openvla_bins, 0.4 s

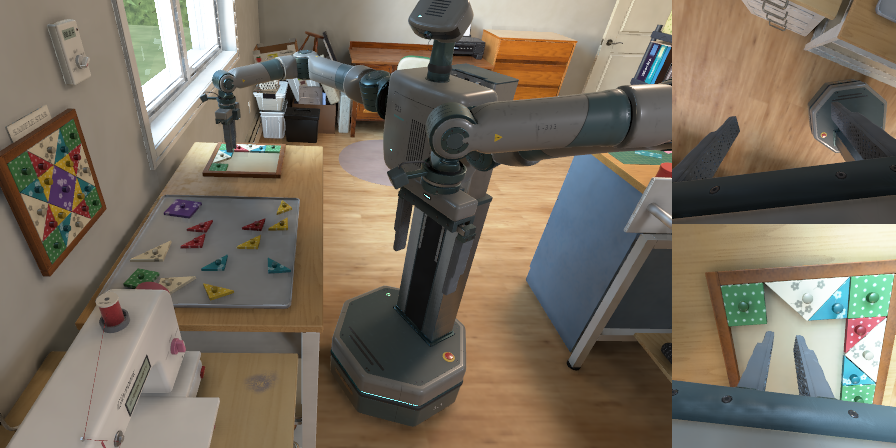R -418 -307 1626, -5 82 56, 18 -55 82, 28. L 162 74 754, -4 83 56, -51 -50 70, 128. Base. Camera 1594, 5 -83 -56

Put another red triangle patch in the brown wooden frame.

128 169 65 130 95 104 57 128 128 128 128 128 128 255 128 128 128
